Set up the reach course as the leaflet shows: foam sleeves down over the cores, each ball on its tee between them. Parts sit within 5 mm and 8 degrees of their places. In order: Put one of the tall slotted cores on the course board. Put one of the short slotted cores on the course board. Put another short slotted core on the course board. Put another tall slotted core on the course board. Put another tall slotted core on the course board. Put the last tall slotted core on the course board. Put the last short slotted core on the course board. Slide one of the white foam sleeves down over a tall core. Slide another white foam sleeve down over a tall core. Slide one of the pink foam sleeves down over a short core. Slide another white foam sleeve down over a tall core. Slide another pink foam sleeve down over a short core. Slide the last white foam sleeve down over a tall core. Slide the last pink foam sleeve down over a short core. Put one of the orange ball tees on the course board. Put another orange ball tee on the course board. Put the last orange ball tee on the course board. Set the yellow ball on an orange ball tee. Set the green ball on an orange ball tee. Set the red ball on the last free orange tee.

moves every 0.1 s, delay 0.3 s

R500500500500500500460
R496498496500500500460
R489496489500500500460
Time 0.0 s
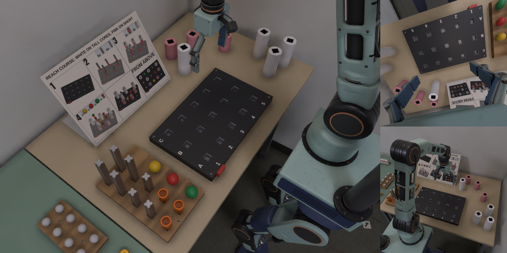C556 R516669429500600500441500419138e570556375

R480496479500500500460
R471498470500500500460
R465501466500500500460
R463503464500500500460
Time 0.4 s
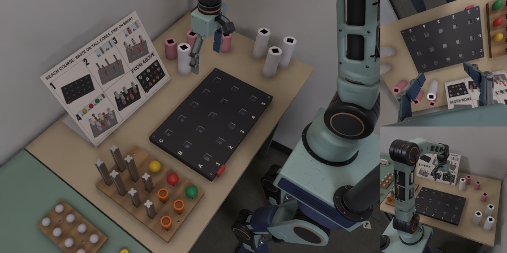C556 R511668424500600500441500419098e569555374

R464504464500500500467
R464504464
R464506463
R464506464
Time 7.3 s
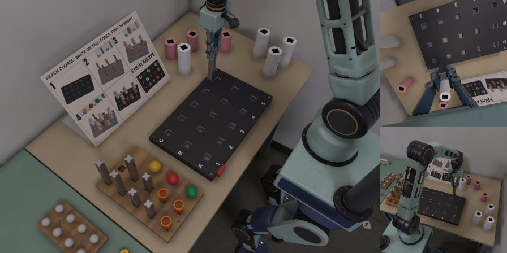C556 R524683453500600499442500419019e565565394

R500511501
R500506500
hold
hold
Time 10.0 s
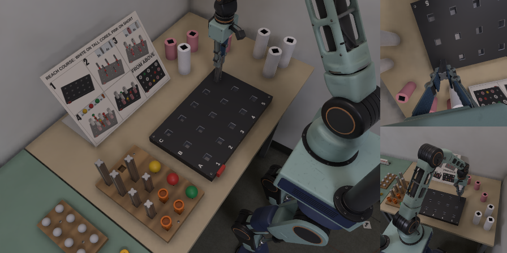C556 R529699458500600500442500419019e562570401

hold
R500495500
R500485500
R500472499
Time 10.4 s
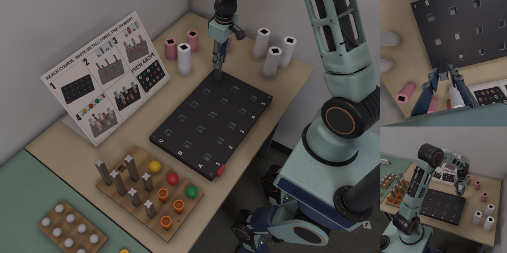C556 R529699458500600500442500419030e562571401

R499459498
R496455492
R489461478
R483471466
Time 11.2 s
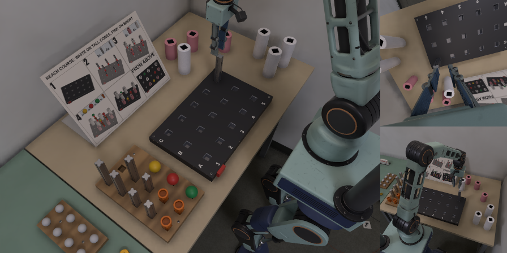C556 R523674447499600501442500419030e569559384

R476500452
R476501453
R476503454
R476505453
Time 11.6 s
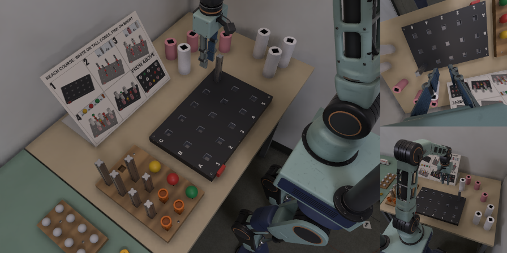C556 R512672426500600500442500419034e569556375

R476505452
R476506453
R476507453
R476508454
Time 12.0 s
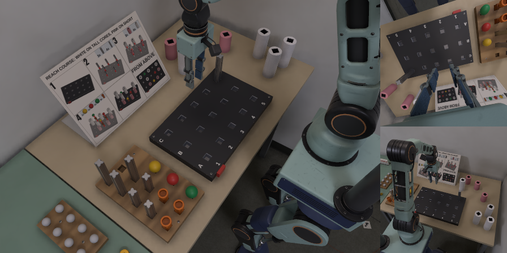C556 R502673405500600500442500419036e567556370

R476509454
R476510453
R477511454
R477512454
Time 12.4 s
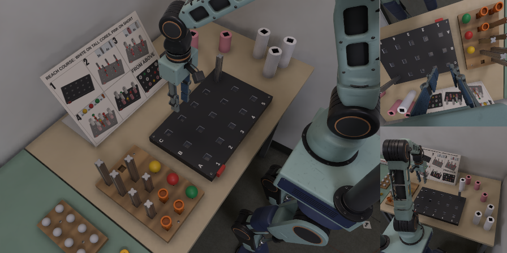C556 R491677385500600500442500419036e561557365

R477512454
R477514455e478512483
R477516455e476514481
R479517460
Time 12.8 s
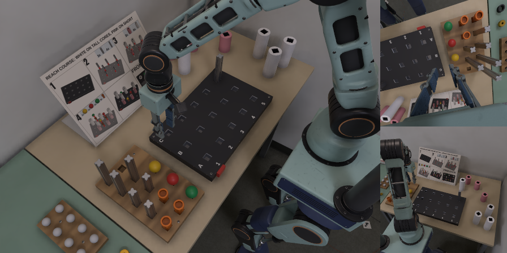C556 R481682364500600500442500419036e551561360

R483519468
R489519479
R495517490
R499513498
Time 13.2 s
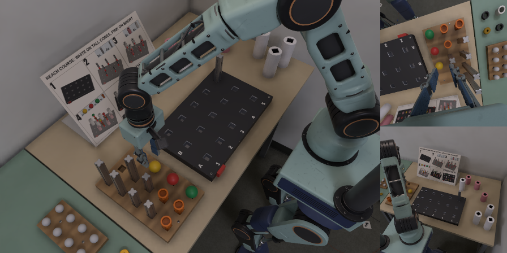C556 R471689345500600500442500419036e541568352

R501507501
hold
R500500500
hold
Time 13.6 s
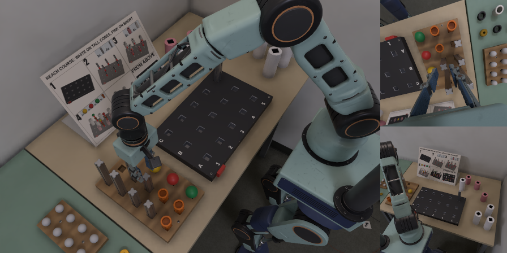C556 R469696341500600500442500419036e538571351

hold
R499507500500499500500
R499516500
R499525499
R500528499499500500500
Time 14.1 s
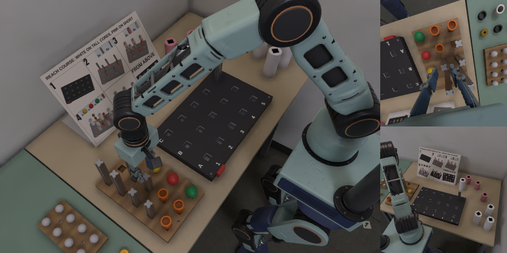C556 R469696341500600500442500419036e537572351

R500524500
R500518501
R500510500
R500503500
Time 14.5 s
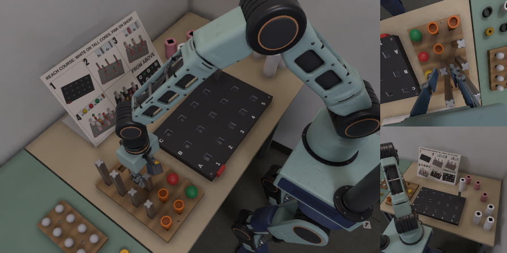C556 R469707341500600499443499418036e532577351

hold
R500499500500500500464
R500500500
hold
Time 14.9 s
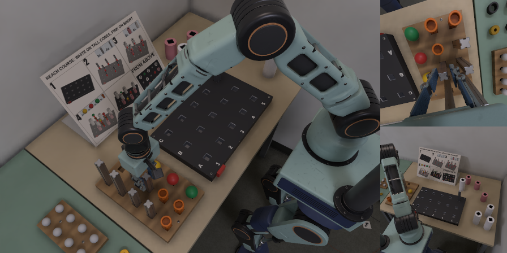C556 R469711341500600499443499418036e531578351

hold
hold
hold
R500498500
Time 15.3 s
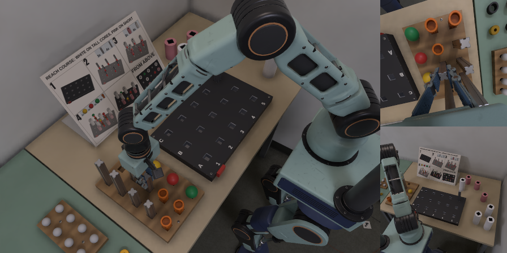C556 R469711341500600499443499418020e530578351

R500489500
R501478500
R503467504
R507460509
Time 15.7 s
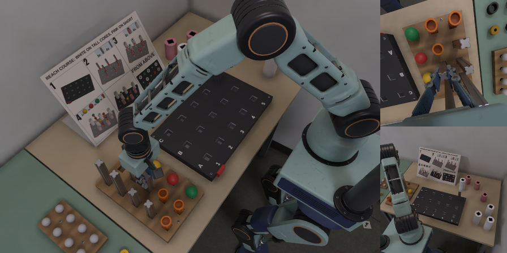C556 R469710341500600499443499418019e531577351

R515463520
R522471530
R527479538
R529485540
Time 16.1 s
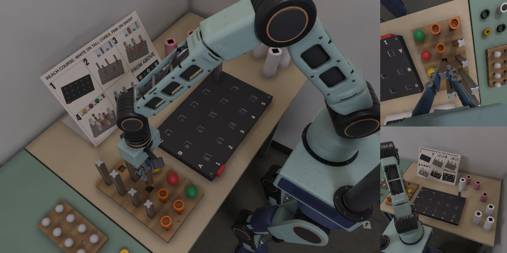C556 R471695344499600499443498418019e541568354

R530490540
R530493541501500499500
R530496542
R530498541
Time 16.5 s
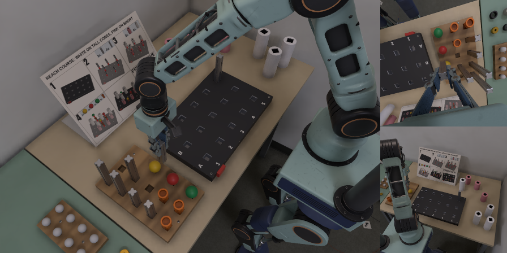C556 R483686361499600498443498418019e554560360

R530499541
R530499541
R530500541
R530502542
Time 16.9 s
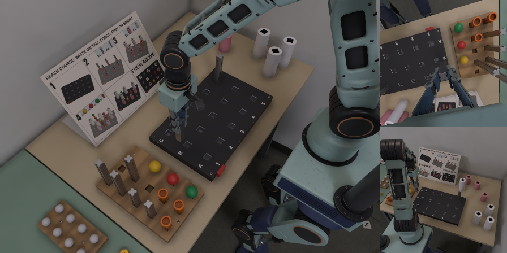C556 R497685379499600499443499418019e563556365

R529503541
R529504541
R530505541
R530505540
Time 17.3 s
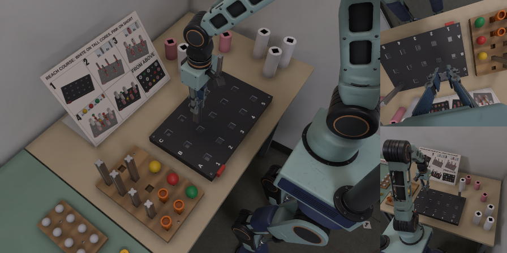C556 R510685398499600499443499418019e568555370

R530506541
R530507541
R530508541501501499500
R530510541
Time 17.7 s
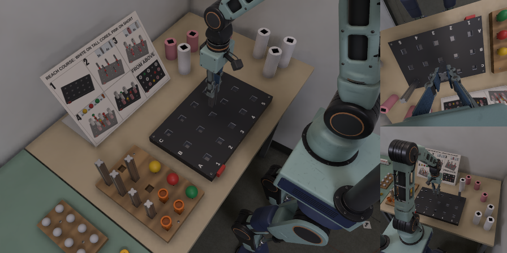C556 R524687416499600499443499418019e571555376

R529511539
R528513538
R523516532
R516517523
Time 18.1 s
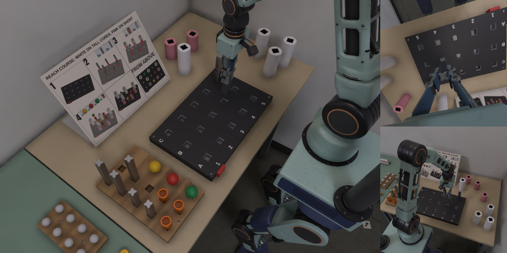C556 R537691434500600499442499419019e572558385

R508516511
R502513503
R499508500
R499504500
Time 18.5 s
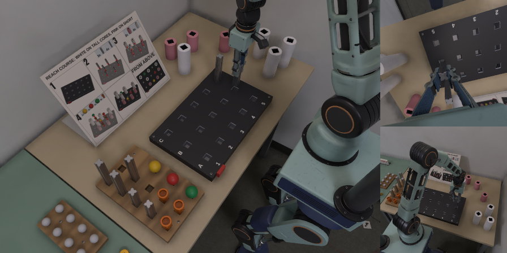C556 R546699446500600499442499419019e571563395

hold
hold
hold
R500500499
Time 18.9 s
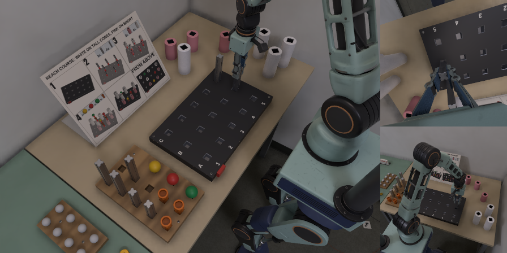C556 R546702446500600500442500419019e570564396

R499502499500500501500
R499504499
R500506499
R500506500
R500505500
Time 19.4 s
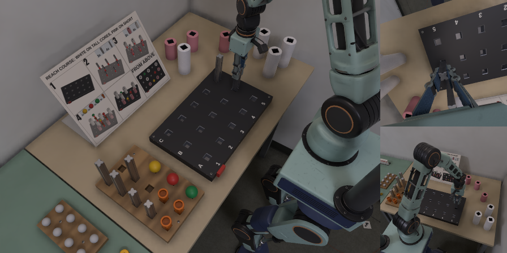C556 R546703446499600500442499419019e570564396

R500505500
R500506500
R500506500
R500505500
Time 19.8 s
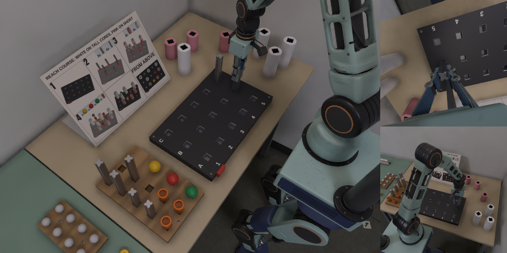C556 R546705446499600500442499419019e569565398

R500505500
R500505500
R500505500
R500506500
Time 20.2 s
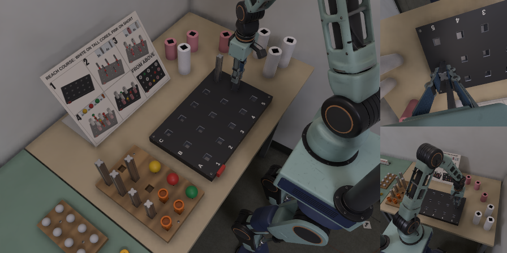C556 R546708446499600500442499419019e568566399

R500506500
hold
hold
R500500500
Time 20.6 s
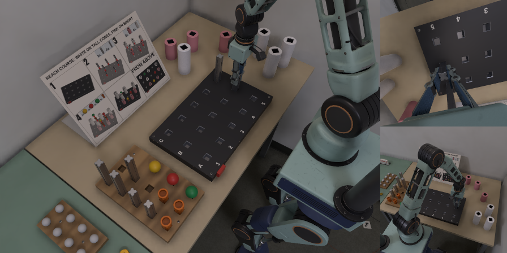C556 R546710446499600500442499419019e568568401

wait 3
R500500500500500500514
R500500500500500500511
hold
hold
R500499500
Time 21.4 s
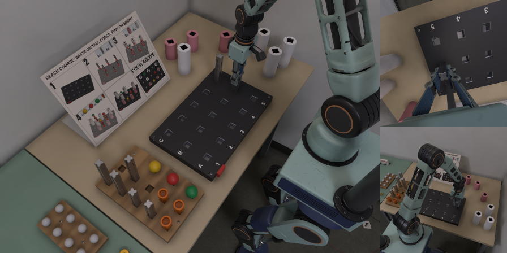C556 R546710446499600500442499419024e568568401

R500490500
R500479500
R500465499
R497456496
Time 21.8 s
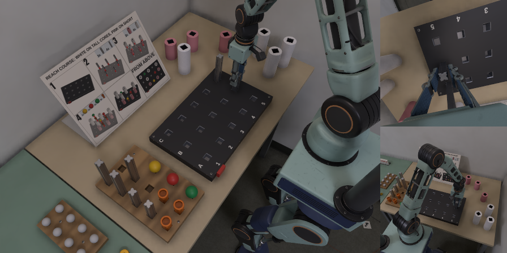C556 R546710446499600500442499419030e568567400

R489458485
R481464473
R474474464
R471482460
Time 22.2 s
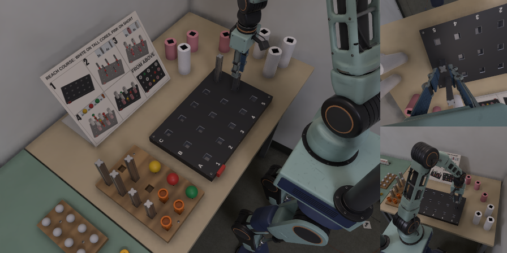C556 R544693445499600500442500419030e574559388

R470488459
R469491457499500500506
R468493457
R468495457
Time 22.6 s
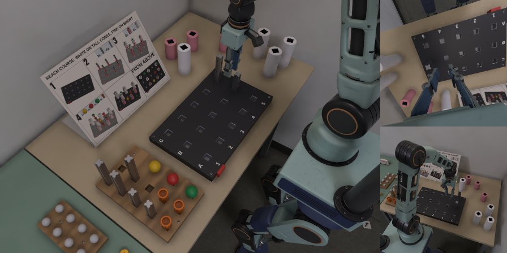C556 R533683429499600501442500419030e575554376

R469497456
R469498456
R468499457
R468501457
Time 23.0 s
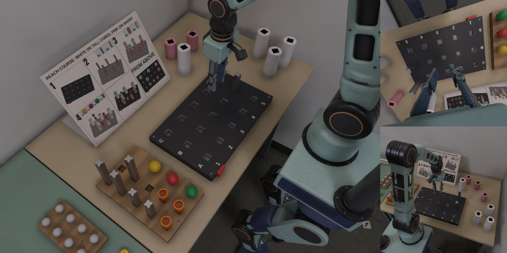C556 R519680410500600500442500419036e574553369

R468502457
R469502457
R469502457
R469503457
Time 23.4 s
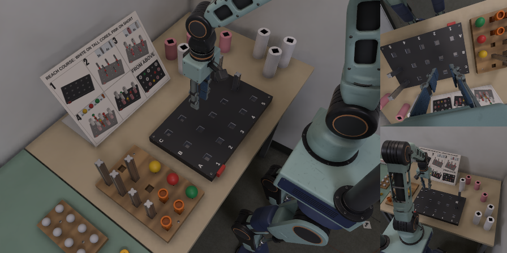C556 R505680390500600500442500419036e568554366

R469505458
R469505457
R468506456
R468507457
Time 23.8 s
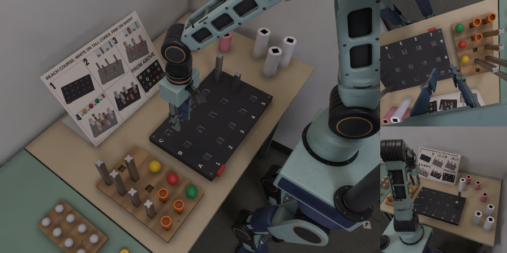C556 R491681371500600500442500419036e559557362

R469508458
R469508458
R470510458
R471513459
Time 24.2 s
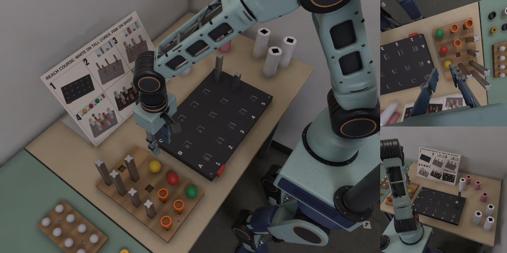C556 R477684352500600500442500419036e547564357

R475515466
R481516475
R490516488
R497515497
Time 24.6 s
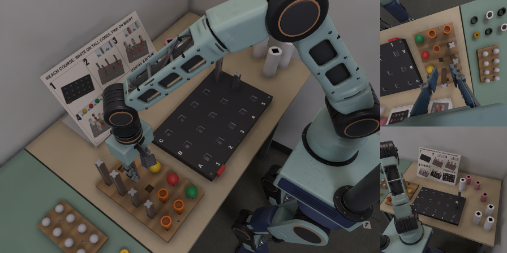C556 R464689334500600500442500419036e536573349

R500509500
R501504500
hold
R500500501
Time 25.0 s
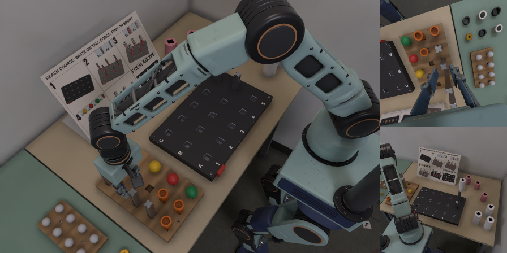C556 R460696329500600500442500419036e532577348

hold
hold
R500507500500499500500
R499516500
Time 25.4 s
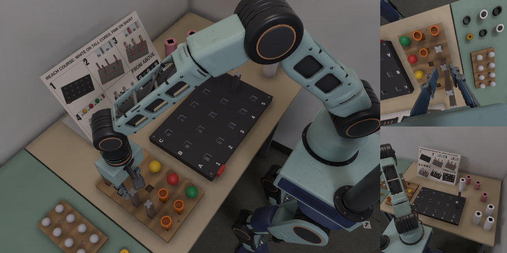C556 R460696329499600499442499419036e532577348

R499524500
R500528500
R500525500
R500519500
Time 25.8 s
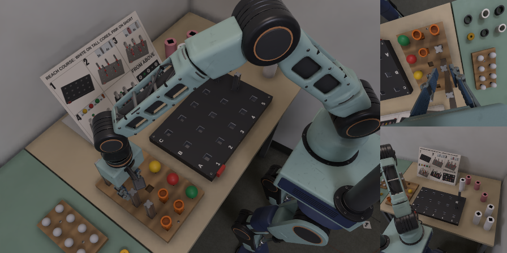C556 R460701329500600499443499418036e529580347

R500510500
hold
hold
R500499500500500500464
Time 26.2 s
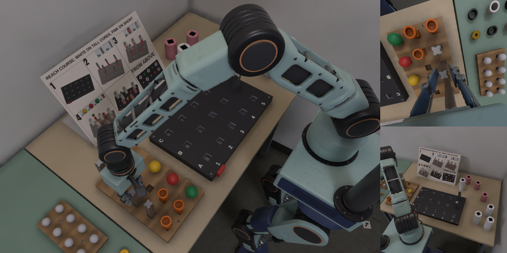C556 R460711329500600499443499418036e526584347

hold
hold
hold
hold
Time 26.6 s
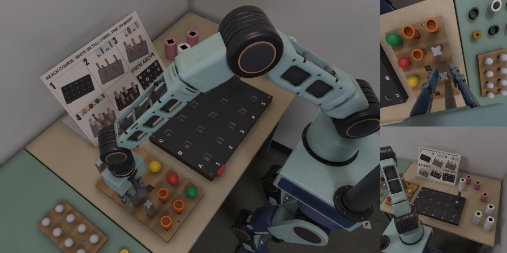C556 R460711329500600499443499418026e526584347

hold
R500498500
R500489500
R501477501
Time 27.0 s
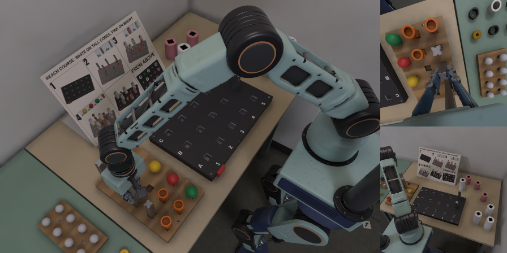C556 R460711329500600499443499418019e526584347

R505464504
R510457510
R520462520
R530472529
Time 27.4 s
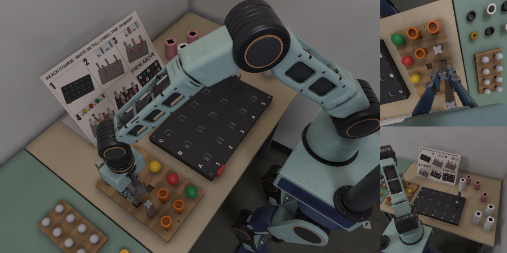C556 R461701330499600499443499418019e530578348

R535481534
R537487536
R538492537500500498500
R539494538
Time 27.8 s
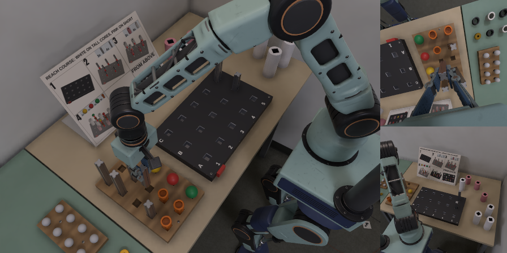C556 R473688342499600499443499418019e544566354

R538497538
R538499537
R539500538
R539501538
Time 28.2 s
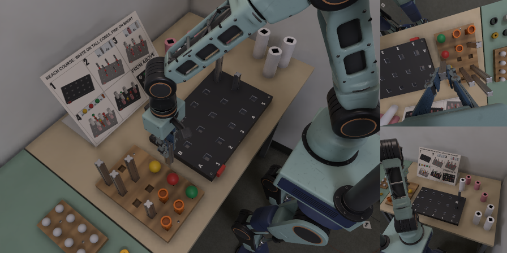C556 R490685358499600499443499418019e558558359

R538502538
R538503537
R538504537
R539506538
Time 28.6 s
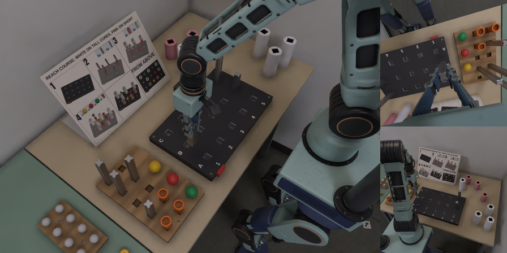C556 R507685375500600499443499418019e569554363

R539507538
R538507537
R538508537
R538510537
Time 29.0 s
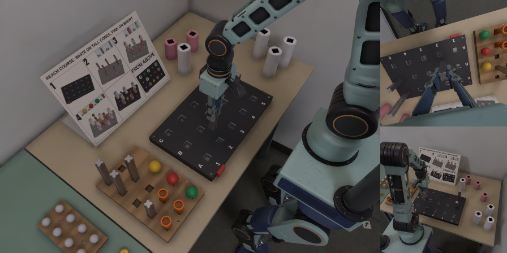C556 R524688391500600499443499418019e576552365

R538512537501501500500
R536514536
R530516530501500499500
R522518522
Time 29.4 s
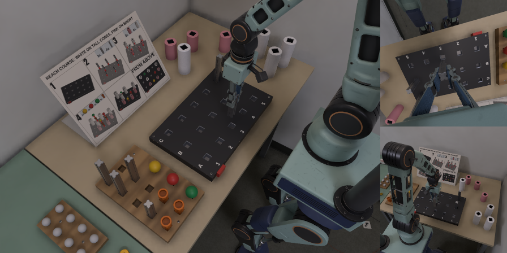C556 R541692408499600499442498418019e579552371

R511517512
R504515504
R500509500
R499504500
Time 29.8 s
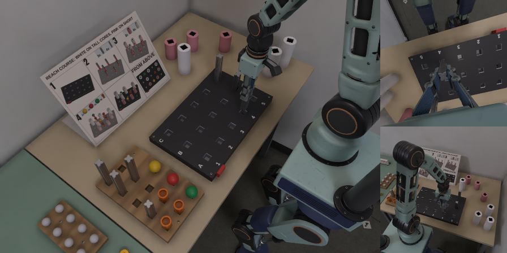C556 R551700418500600499442499418019e577555379

hold
hold
hold
R500501499
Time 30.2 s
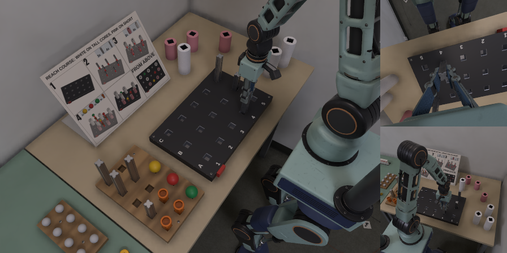C556 R551702418500600500442500418019e575556381

R500503499
R499504499501500501500
R499505500
R501505499
R500505500
